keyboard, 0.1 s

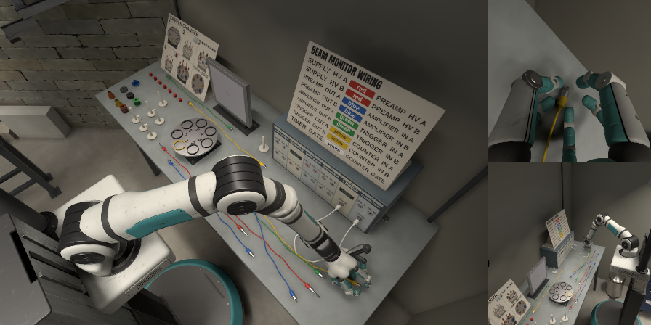R 302 1030 216, 60 69 -40, -71 22 -67, 45, tips 0 -29 147, 28 -9 146, 17 24 147, -21 26 147, -32 -9 147. Base. Camera 1064, -6 82 56, 100 7 0

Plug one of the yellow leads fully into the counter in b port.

> a7 r12 w1 ring 2 -2 0 little 3 1 0
